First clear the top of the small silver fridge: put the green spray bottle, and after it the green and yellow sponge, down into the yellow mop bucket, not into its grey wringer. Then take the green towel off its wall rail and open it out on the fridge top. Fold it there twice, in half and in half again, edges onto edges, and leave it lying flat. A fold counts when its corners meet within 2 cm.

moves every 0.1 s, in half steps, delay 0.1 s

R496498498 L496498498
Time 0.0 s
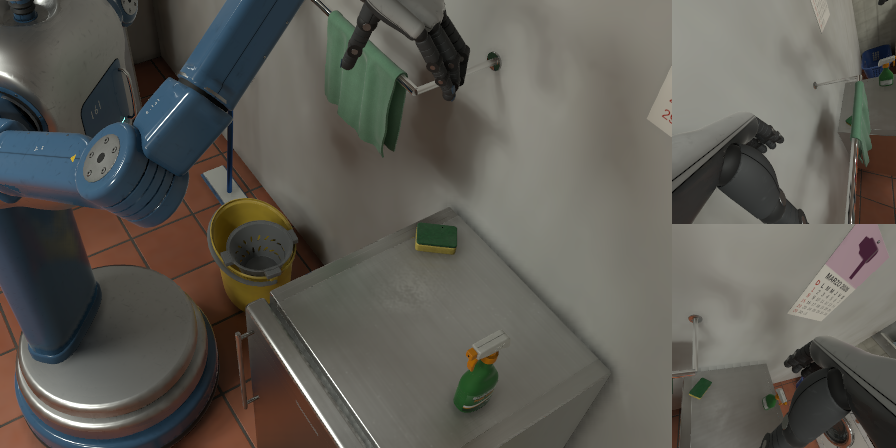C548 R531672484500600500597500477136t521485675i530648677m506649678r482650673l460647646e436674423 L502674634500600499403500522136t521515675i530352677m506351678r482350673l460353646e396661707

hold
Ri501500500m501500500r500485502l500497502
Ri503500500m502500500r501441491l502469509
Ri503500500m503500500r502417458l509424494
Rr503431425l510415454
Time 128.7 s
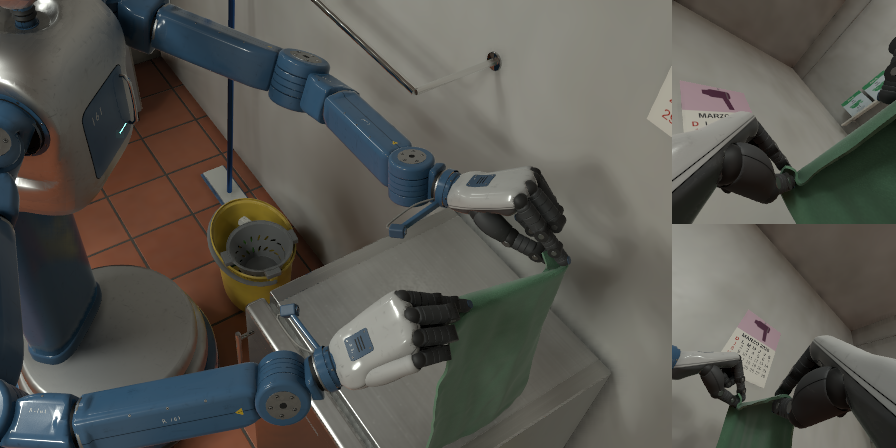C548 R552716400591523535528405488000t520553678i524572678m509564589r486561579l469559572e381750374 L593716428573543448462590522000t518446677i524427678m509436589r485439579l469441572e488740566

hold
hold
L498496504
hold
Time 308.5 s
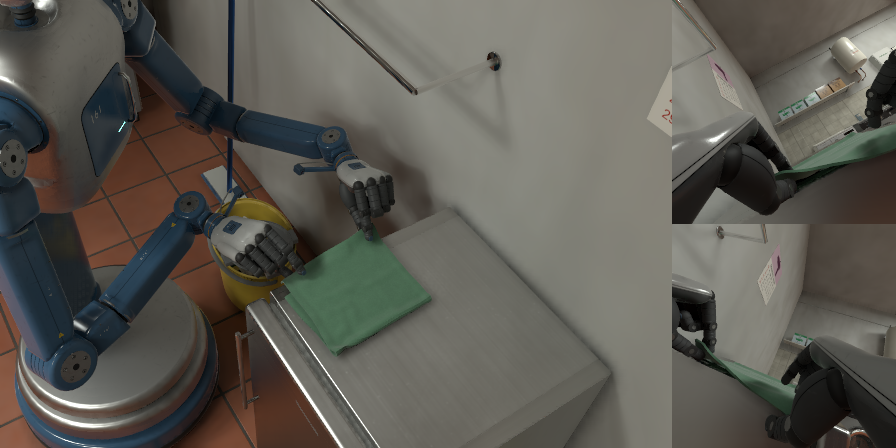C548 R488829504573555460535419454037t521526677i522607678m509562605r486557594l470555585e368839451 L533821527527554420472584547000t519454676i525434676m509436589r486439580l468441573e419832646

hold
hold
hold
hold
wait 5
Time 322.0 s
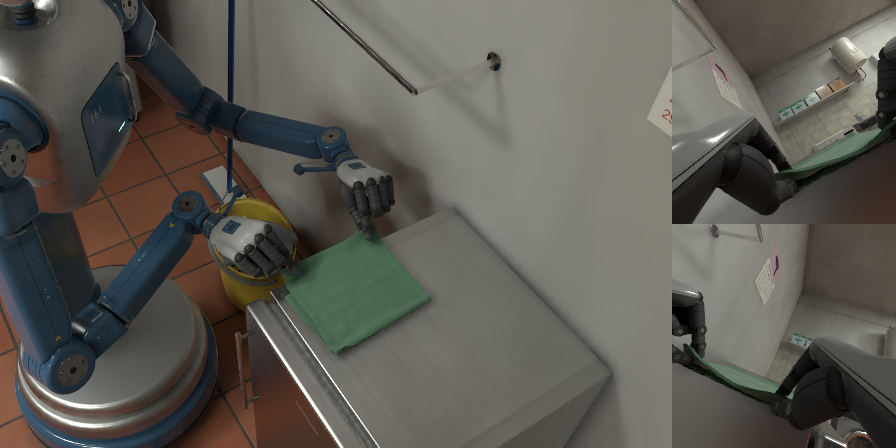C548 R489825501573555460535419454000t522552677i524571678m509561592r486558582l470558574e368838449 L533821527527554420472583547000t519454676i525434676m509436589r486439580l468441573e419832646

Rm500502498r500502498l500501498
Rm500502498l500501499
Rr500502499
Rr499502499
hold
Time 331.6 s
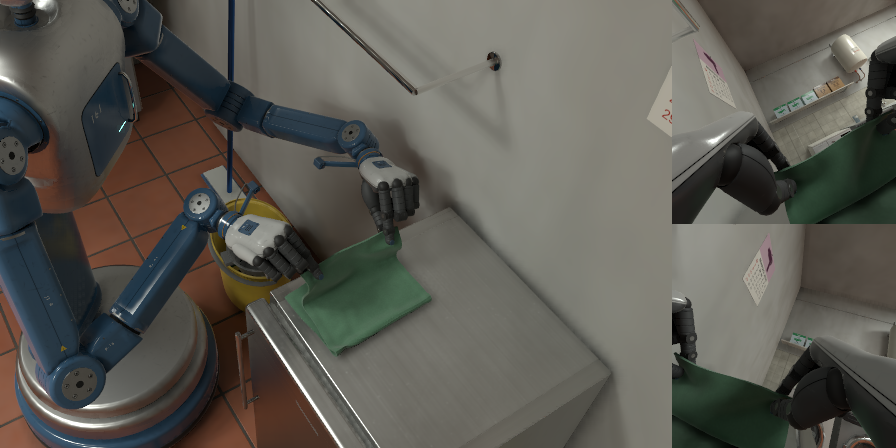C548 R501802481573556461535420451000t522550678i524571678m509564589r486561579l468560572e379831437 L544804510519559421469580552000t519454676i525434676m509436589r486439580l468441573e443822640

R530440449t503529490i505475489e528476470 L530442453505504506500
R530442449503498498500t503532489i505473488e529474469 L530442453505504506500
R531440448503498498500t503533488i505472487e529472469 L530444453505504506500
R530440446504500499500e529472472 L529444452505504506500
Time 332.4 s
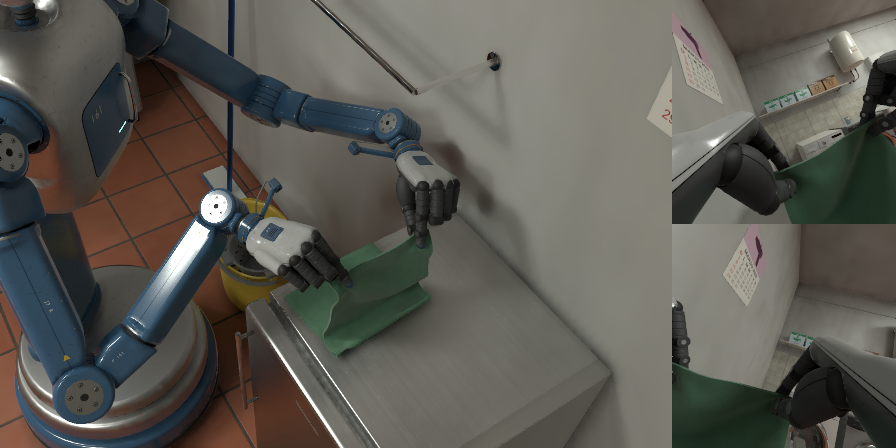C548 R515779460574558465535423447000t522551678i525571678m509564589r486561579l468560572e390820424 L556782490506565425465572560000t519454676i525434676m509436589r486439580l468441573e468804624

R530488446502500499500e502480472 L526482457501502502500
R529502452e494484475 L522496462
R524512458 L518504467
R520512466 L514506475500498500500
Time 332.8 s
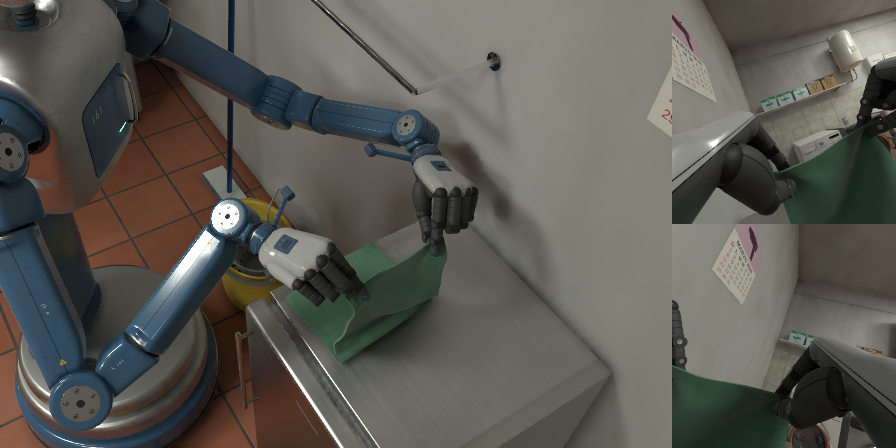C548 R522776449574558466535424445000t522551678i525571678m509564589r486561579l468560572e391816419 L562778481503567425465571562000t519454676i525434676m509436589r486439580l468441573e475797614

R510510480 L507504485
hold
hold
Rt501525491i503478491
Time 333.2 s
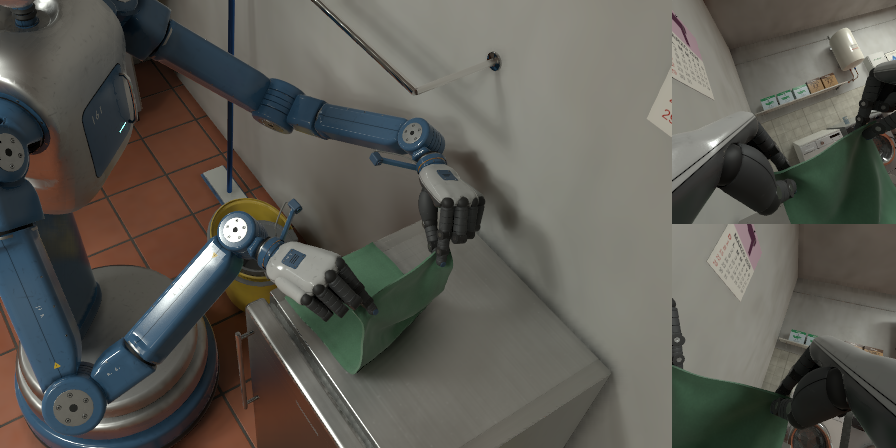C548 R525778444574558466535424445000t522551678i525571678m509564589r486561579l468560572e389815416 L564780477503567426465570562000t519454676i525434676m509436589r486439580l468441573e475796610

Rt501518494i502485494m500501499r500500499
Rt501517495i502486495
R500498503 L498496504
R499498506i501487495m500499501 L499496506
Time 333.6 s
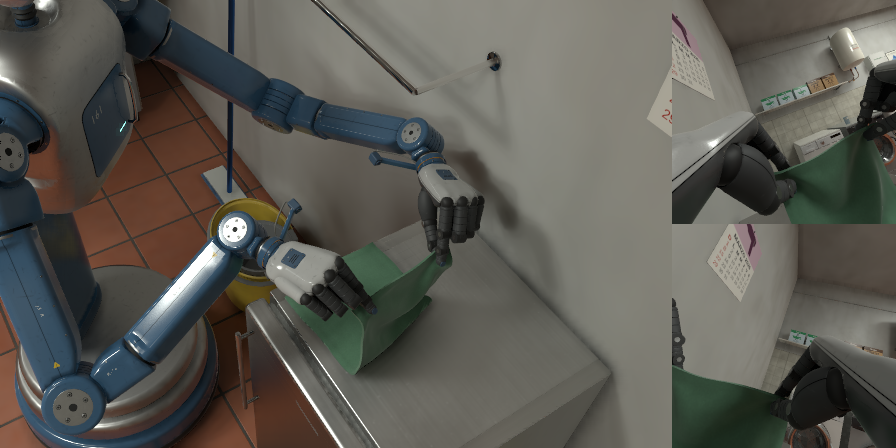C548 R525778444574558466534424446000t522549678i525570677m509565588r486561579l468560572e389815417 L564780477503567425465570561000t518454676i525434676m509436589r486439580l468441573e475796610

hold
hold
hold
hold
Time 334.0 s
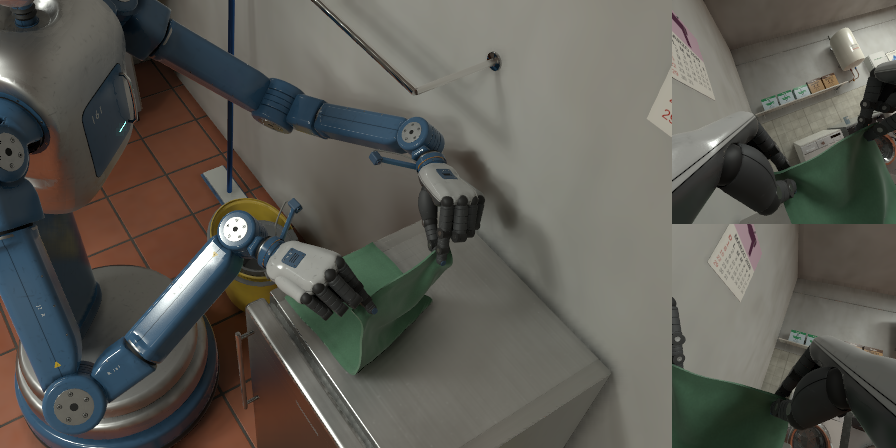C548 R525778444574558466534424446000t521549678i524570677m509564589r486561579l468560572e389815417 L564780478503567425465571561000t518454676i525434676m509436589r486439580l468441573e475796610

hold
hold
hold
hold
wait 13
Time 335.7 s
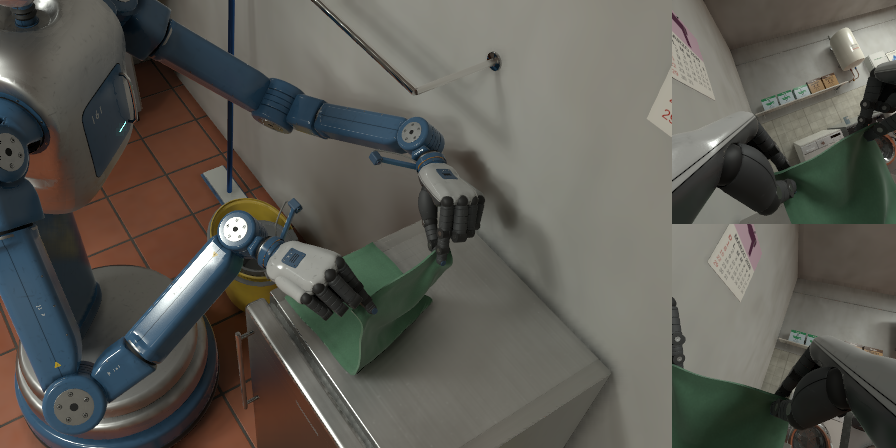C548 R525778444574558466534424446000t521549678i524570677m509564589r486561579l468560572e389815417 L564780478503567425465571561000t518454676i525434676m509436589r486439580l468441573e475796610

hold
hold
hold
hold
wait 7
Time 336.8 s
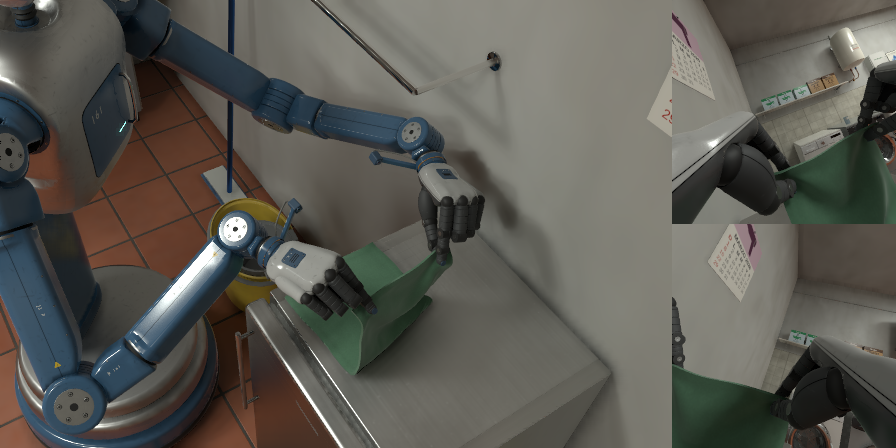C548 R525778444574558466534424446000t521549678i524570677m509564589r486561579l468560572e389815417 L564780478503567425465571561000t518454676i525434676m509436589r486439580l468441573e475796610

hold
hold
hold
hold
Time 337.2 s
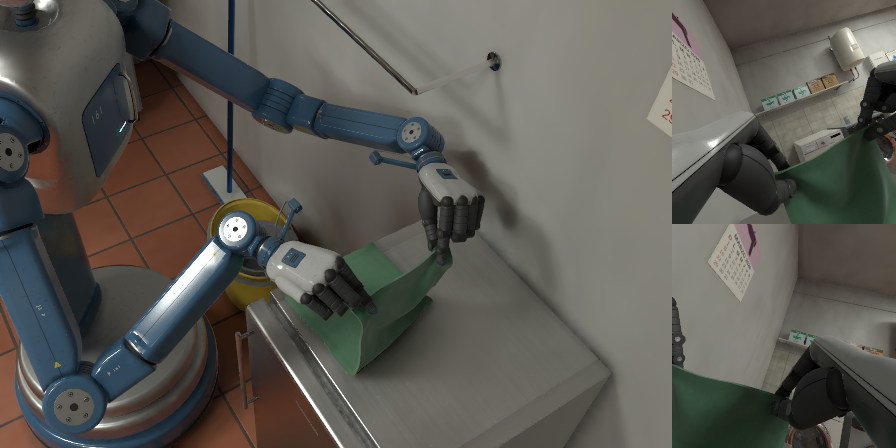C548 R525778444574558466534424446000t522549678i524570677m509564589r486561579l468560572e389815417 L564780478503567425465571561000t518454676i525434676m509436589r486439580l468441573e475796610

hold
hold
hold
hold
hold
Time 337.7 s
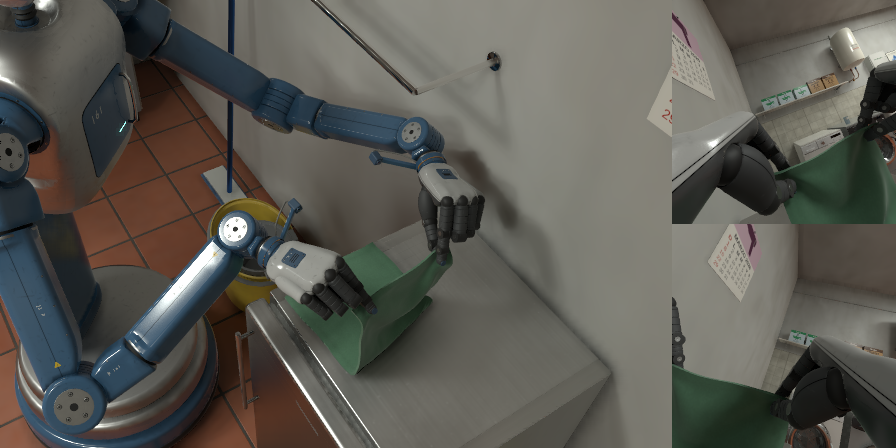C548 R525778444574558466534424446000t522549678i524570677m509564589r486561579l468560572e389815417 L564780478503567425465571561000t518454676i525434676m509436589r486439580l468441573e475796610

hold
hold
hold
hold
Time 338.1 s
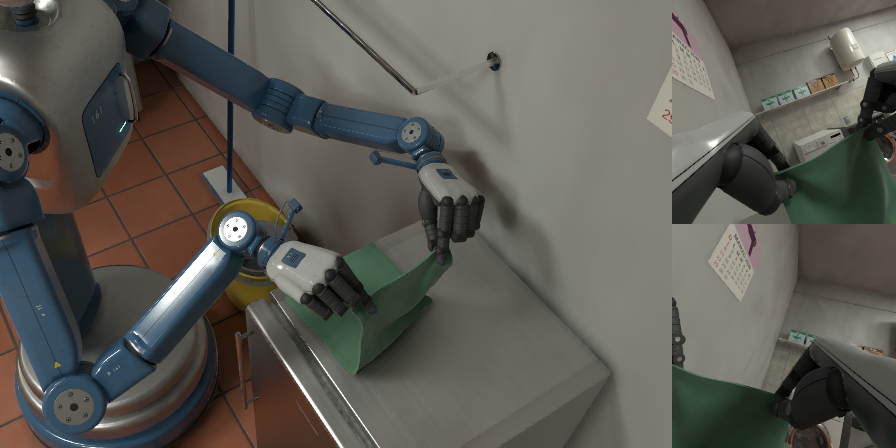C548 R525778444574558466534424446000t522549678i524570677m509564589r486561579l468560572e389815417 L564780478503567425465571561000t518454676i525434676m509436589r486439580l468441573e475796610

hold
hold
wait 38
R498490501 L499482498
R498484501 L502466496
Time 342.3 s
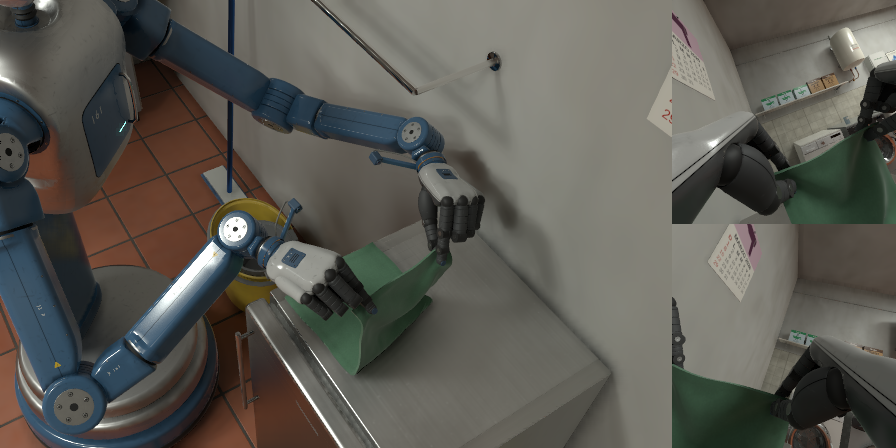C548 R525778444574558466534424446000t522549678i524570677m509564589r486561579l468560572e389815417 L564780478503567425465571561000t518454676i525434676m509436589r486439580l468441573e475796610

R498478501 L503456493
R498482501 L503460493
R502490499 L503476490
R502500496 L506492491
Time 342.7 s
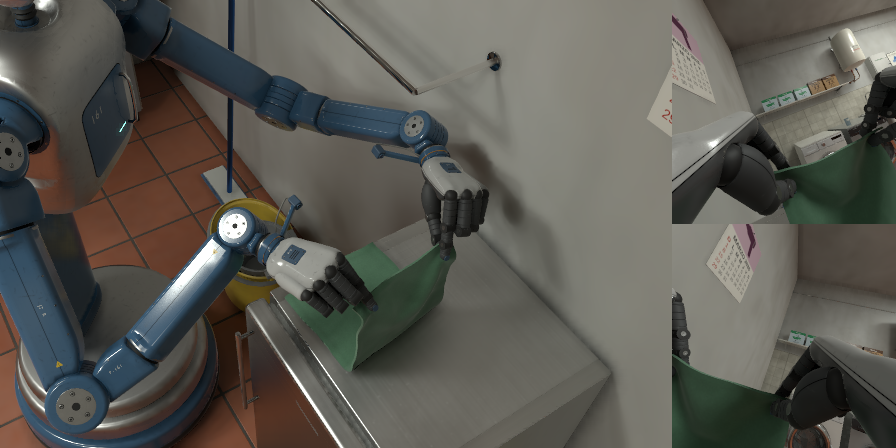C548 R525775444574558466534424446000t522549678i524570677m509564589r486561579l468560572e391814417 L565773476503567425465570561000t518454676i525434676m509436589r486439580l468441573e478792609

R502508496 L504512492
R499512498 L502520496
R498512504 L497526502
R495512506e497500500 L494524509
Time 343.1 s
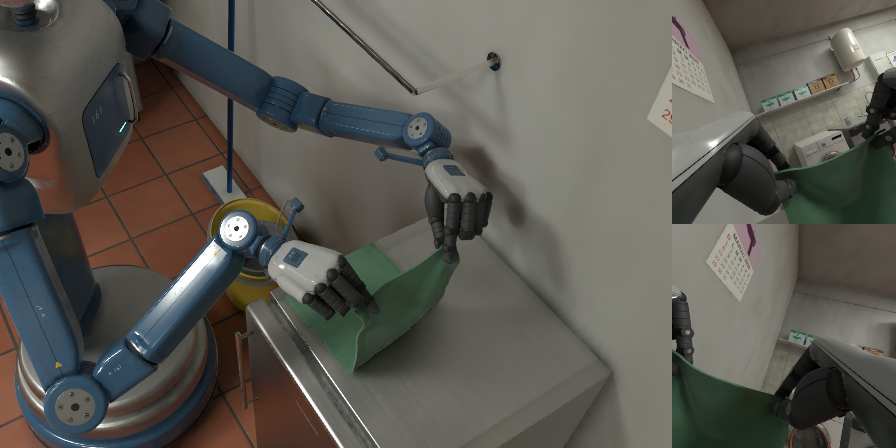C548 R526776443574558466535424445000t522549678i524570677m509564589r486561579l468560572e390814417 L567774474503567426465570562000t518454676i525434676m509436589r486439580l468441573e478792606

L494514509
R498500504
hold
hold
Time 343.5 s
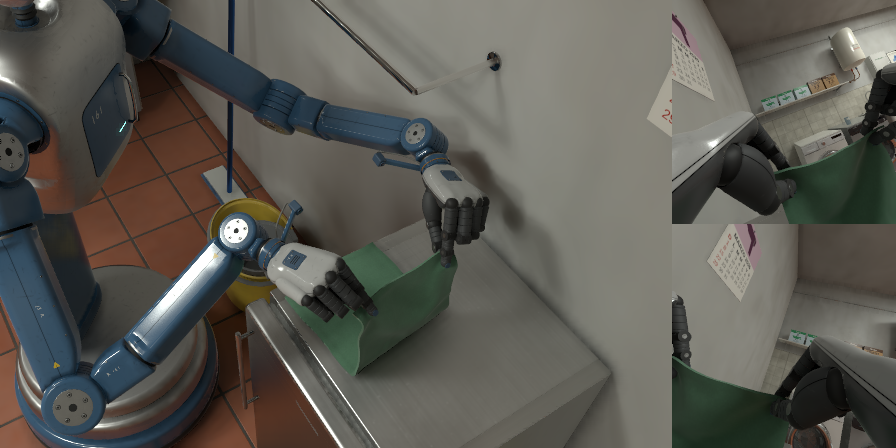C548 R526778444574558466534423446000t522549678i524570677m509564589r486561579l468560572e389814416 L566778475503566425465571561000t518454676i525434676m509436589r486439580l468441573e476794607

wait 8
R497498502
hold
hold
hold
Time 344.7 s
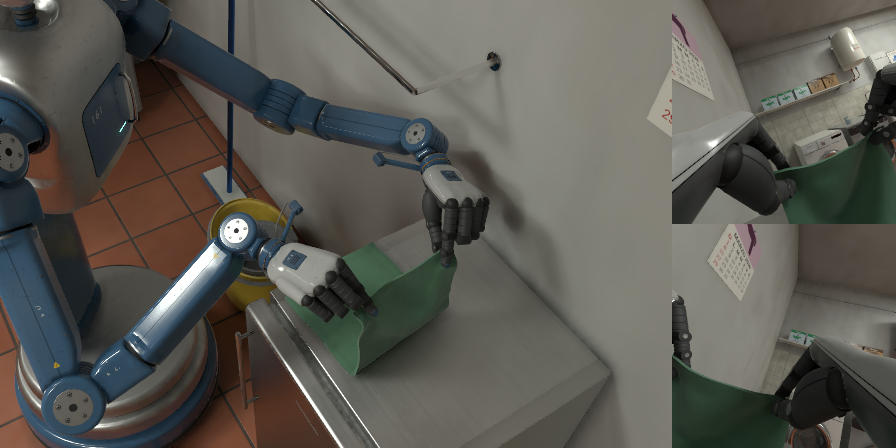C548 R526778444574558466535424446000t522549678i524570677m509564589r486561579l468560572e389815416 L566778475503567425465571561000t518454676i525434676m509436589r486439580l468441573e477794607

hold
hold
hold
hold
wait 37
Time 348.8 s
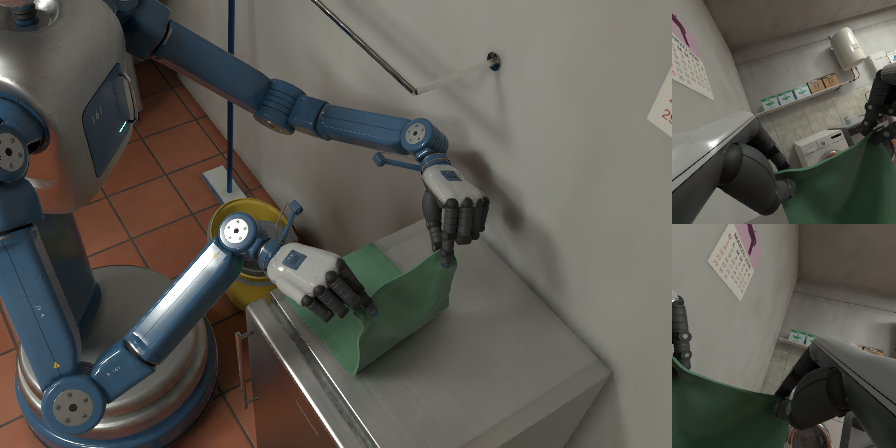C548 R525778444574558466534424446000t522549678i524570677m509564589r486561579l468560572e389814416 L566778475503567425465571561000t519454676i525434676m509436589r486439580l468441573e476794607

hold
hold
hold
hold
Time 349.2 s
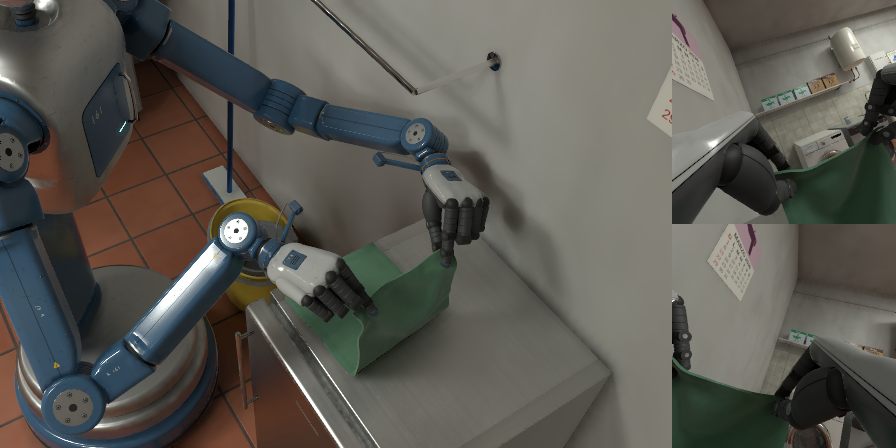C548 R525778444574558466534424446000t522549678i524570677m509564589r486561579l468560572e389814416 L566778475503567425465571561000t519454676i525434676m509436589r486439580l468441573e476794607

hold
hold
hold
hold
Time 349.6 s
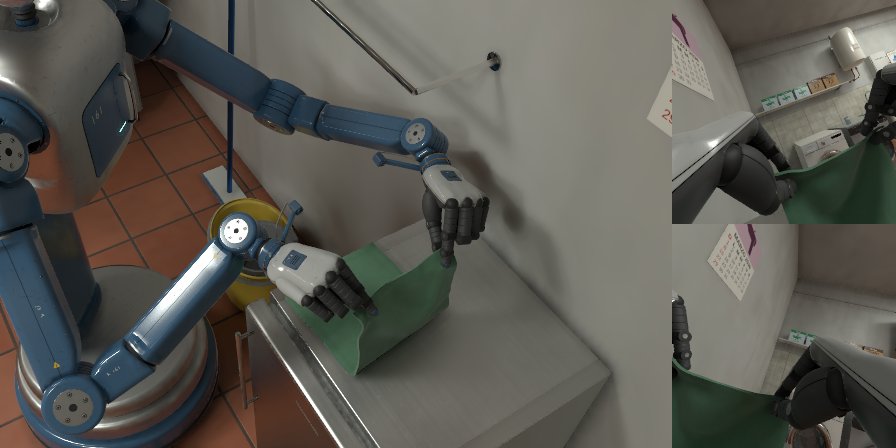C548 R525778444574558466534424446000t522549678i524570677m509564589r486561579l468560572e389814416 L566778475503567425465571561000t519454676i525434676m509436589r486439580l468441573e476794607

hold
hold
hold
hold
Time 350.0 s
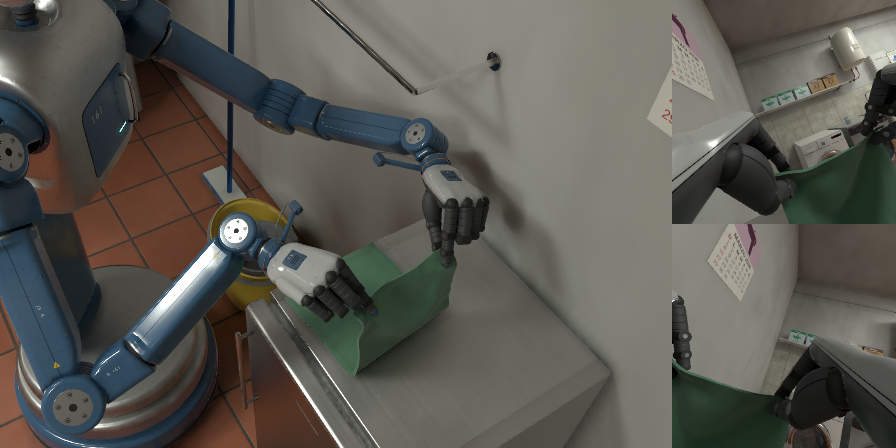C548 R525778444574558466534424446000t522549678i524570677m509564589r486561579l468560572e389814416 L566778475503567425465571561000t519455676i525434676m509436589r486439580l468441573e476794607

hold
hold
hold
hold
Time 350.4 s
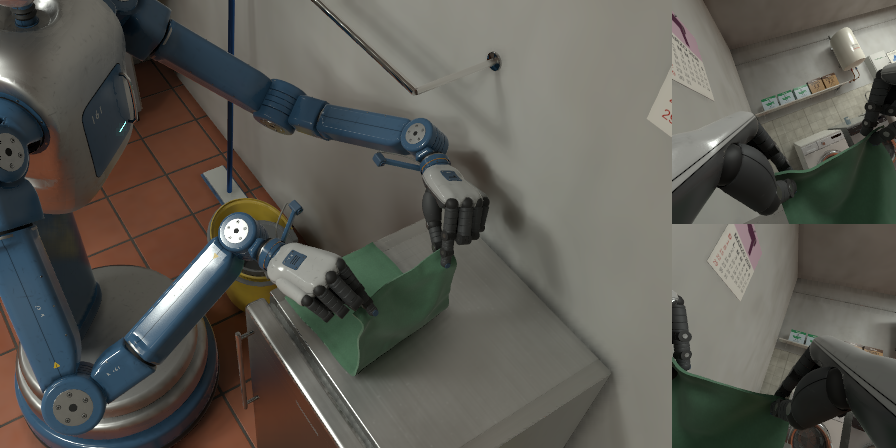C548 R525778444574558466534424446000t522549678i524570677m509564589r486561579l468560572e389814416 L566778475503567425465571561000t519455676i525434676m509436589r486439580l468441573e476794607

hold
hold
hold
hold
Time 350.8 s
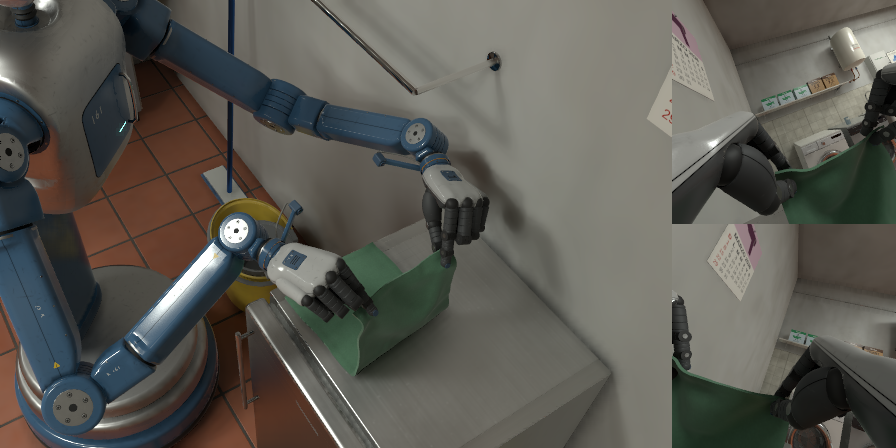C548 R525778444574558466534424446000t522549678i524570677m509564589r486561579l468560572e389814416 L566778475503567425465571561000t519455676i525434676m509436589r486439580l468441573e476794607

hold
hold
hold
hold
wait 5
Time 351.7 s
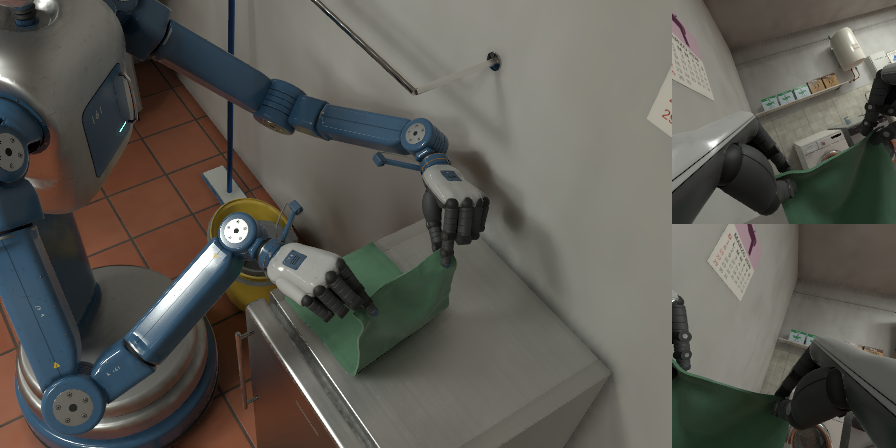C548 R525778444574558466534424446000t522549678i524570677m509564589r486561579l468560572e389814416 L566778475503567425465571561000t519455676i525434676m509436589r486439580l468441573e476794607

hold
hold
hold
hold
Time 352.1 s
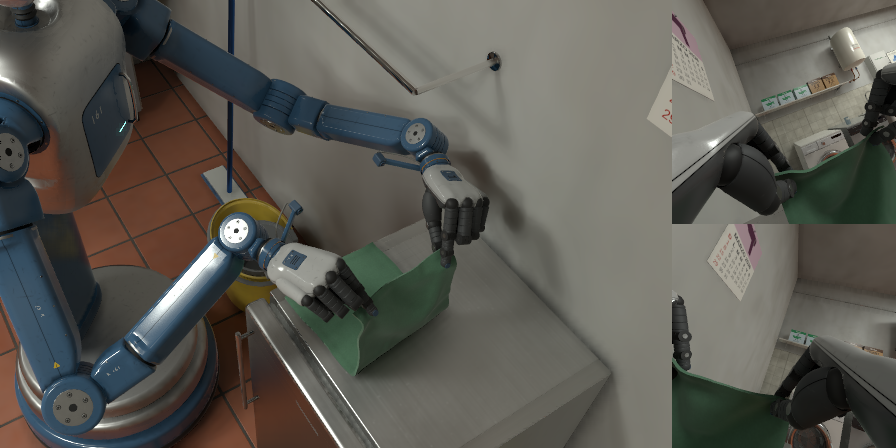C548 R525778444574558466534424446000t522549678i524570677m509564589r486561579l468560572e389814416 L566778475503567425465571561000t519455676i525434676m509436589r486439580l468441573e476794607

hold
hold
hold
hold
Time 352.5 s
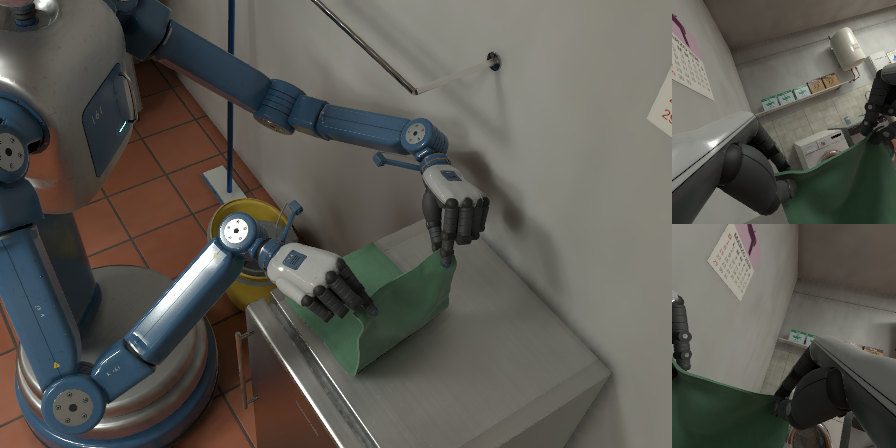C548 R525778444574558466534424446000t522549678i524570677m509564589r486561579l468560572e389814416 L566778475503567425465571561000t519455676i525434676m509436589r486439580l468441573e476794607

hold
hold
hold
hold
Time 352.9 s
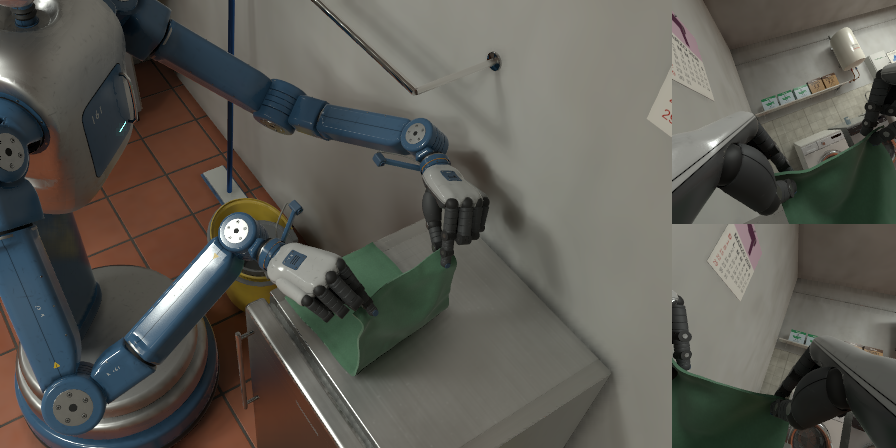C548 R525778444574558466534424446000t522549678i524570677m509564589r486561579l468560572e389814416 L566778475503567425465571561000t519455676i525434676m509436589r486439580l468441573e476794607

hold
hold
hold
hold
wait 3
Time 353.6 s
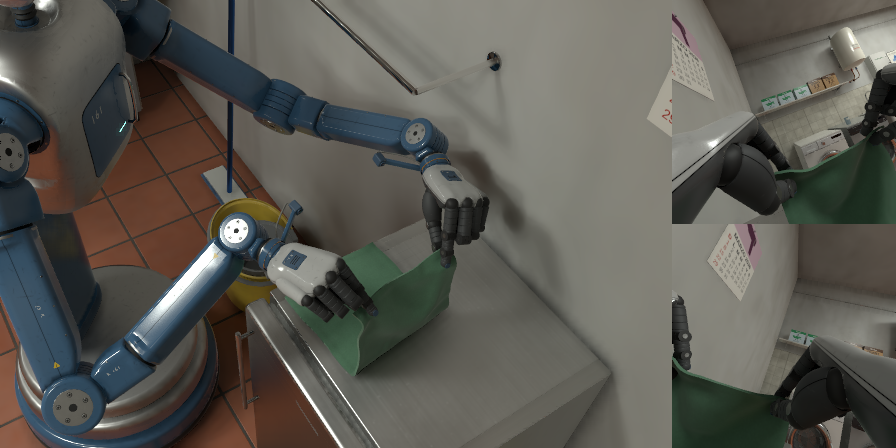C548 R525778444574558466534424446000t522549678i524570677m509564589r486561579l468560572e389814416 L566778475503567425465571561000t519455676i525434676m509436589r486439580l468441573e476794607

hold
hold
hold
hold
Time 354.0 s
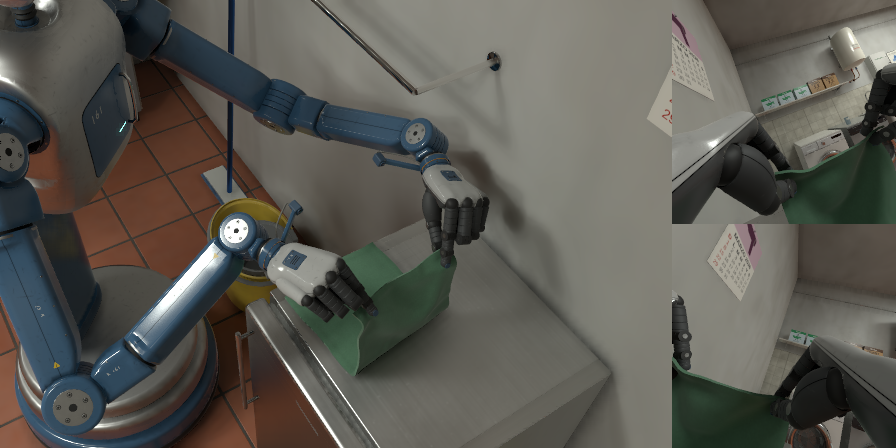C548 R525778444574558466534424446000t522549678i524570677m509564589r486561579l468560572e389814416 L566778475503567425465571561000t519455676i525434676m509436589r486439580l468441573e476794607

hold
hold
hold
hold
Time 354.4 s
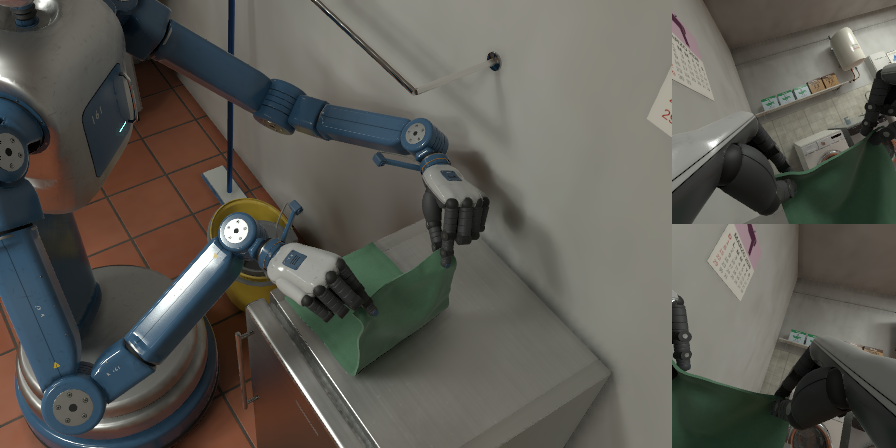C548 R525778444574558466534424446000t522549678i524570677m509564589r486561579l468560572e389814416 L566778475503567425465571561000t519455676i525434676m509436589r486439580l468441573e476794607

hold
hold
hold
hold
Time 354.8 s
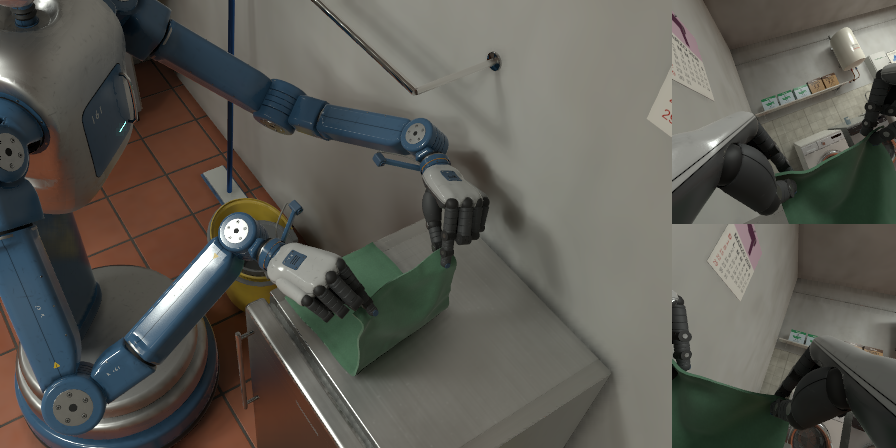C548 R525778444574558466534424446000t522549678i524570677m509564589r486561579l468560572e389814416 L566778475503567425465571561000t519455676i525434676m509436589r486439580l468441573e476794607

hold
hold
hold
hold
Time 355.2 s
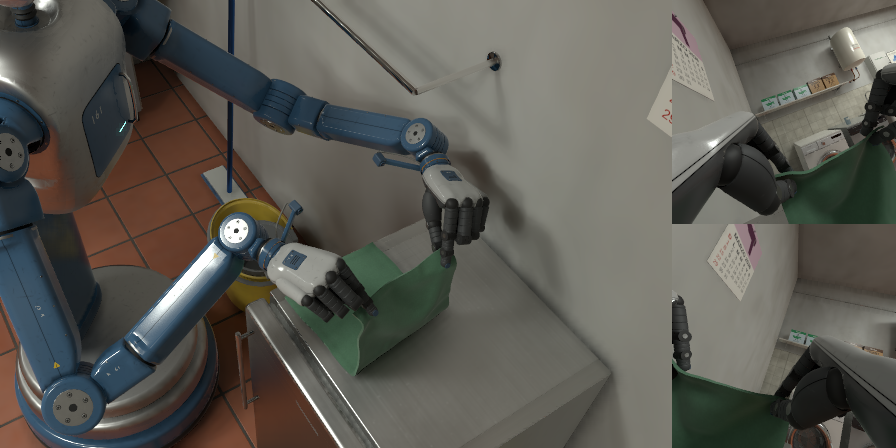C548 R525778444574558466534424446000t522549678i524570677m509564589r486561579l468560572e389814416 L566778475503567425465571561000t519455676i525434676m509436589r486439580l468441573e476794607

hold
hold
hold
hold
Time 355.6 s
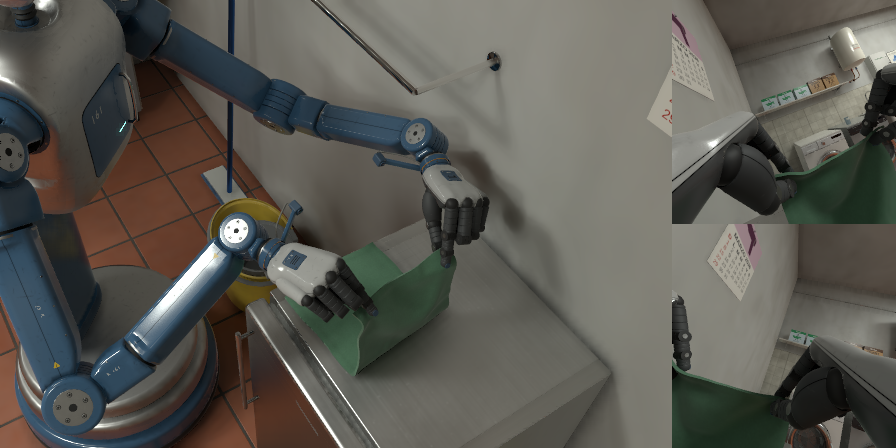C548 R525778444574558466534424446000t522549678i524570677m509564589r486561579l468560572e389814416 L566778475503567425465571561000t519455676i525434676m509436589r486439580l468441573e476794607

hold
hold
hold
hold
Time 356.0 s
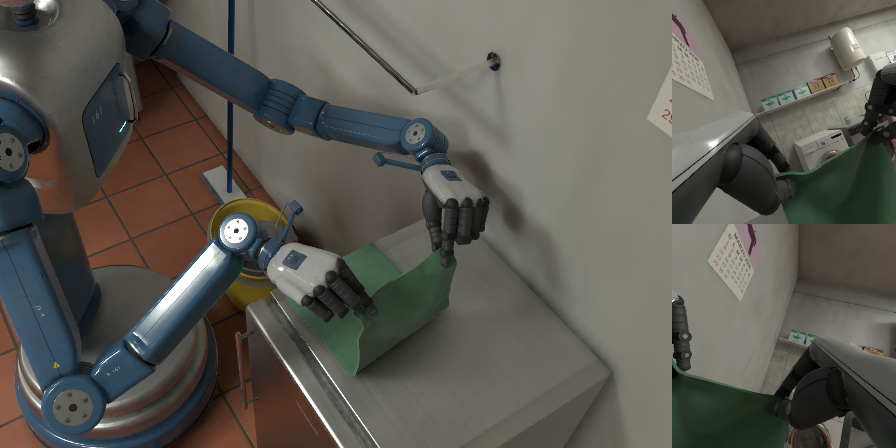C548 R525778444574558466534424446000t522549678i524570677m509564589r486561579l468560572e389814416 L566778475503567425465571561000t519455676i525434676m509436589r486439580l468441573e476794607

hold
hold
hold
hold
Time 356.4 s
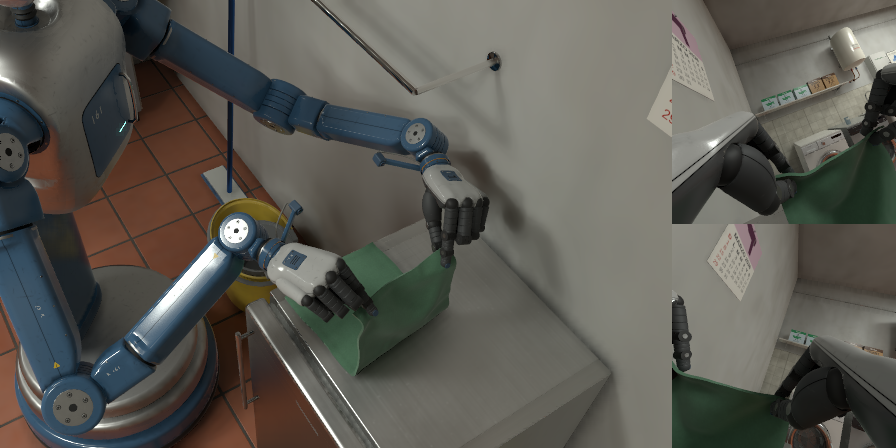C548 R525778444574558466534424446000t522549678i524570677m509564589r486561579l468560572e389814416 L566778475503567425465571561000t519455676i525434676m509436589r486439580l468441573e476794607

hold
hold
hold
hold
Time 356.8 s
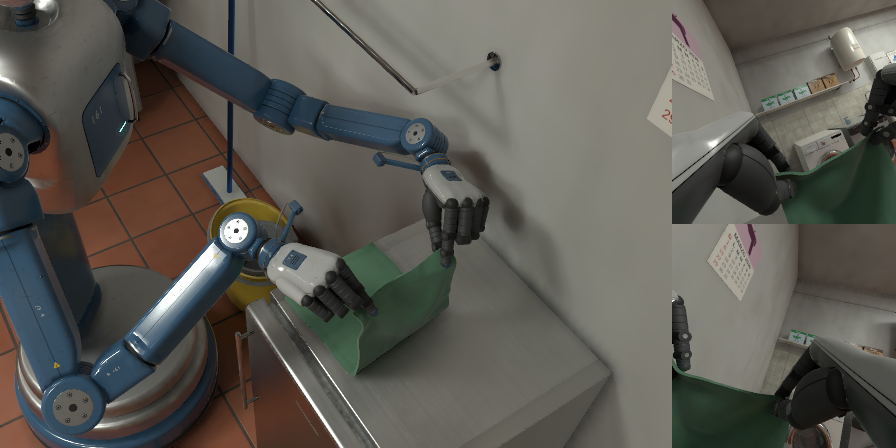C548 R525778444574558466534424446000t522549678i524570677m509564589r486561579l468560572e389814416 L566778475503567425465571561000t519455676i525434676m509436589r486439580l468441573e476794607

hold
hold
hold
hold
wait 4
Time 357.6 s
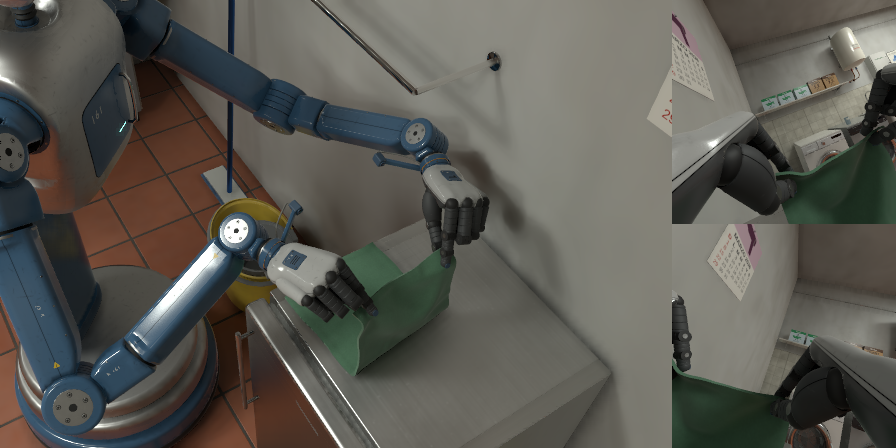C548 R525778444574558466534424446000t522549678i524570677m509564589r486561579l468560572e389814416 L566778475503567425465571561000t519455676i525434676m509436589r486439580l468441573e476794607

hold
hold
hold
hold
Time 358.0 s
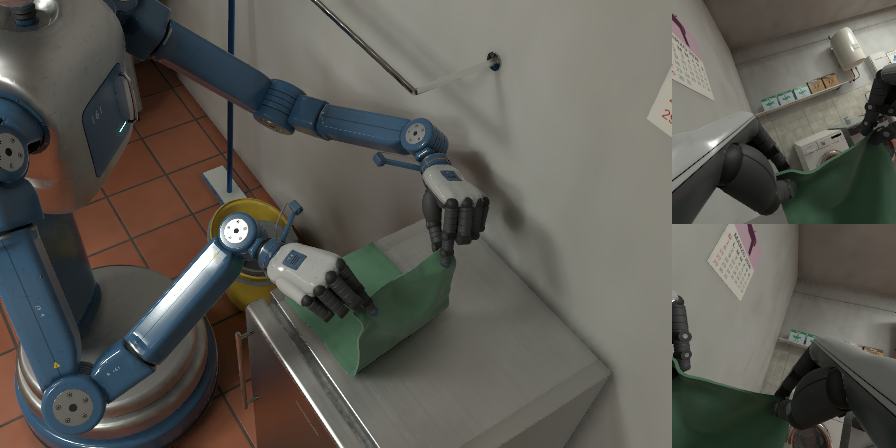C548 R525778444574558466534424446000t522549678i524570677m509564589r486561579l468560572e389814416 L566778475503567425465571561000t519455676i525434676m509436589r486439580l468441573e476794607

hold
hold
hold
hold
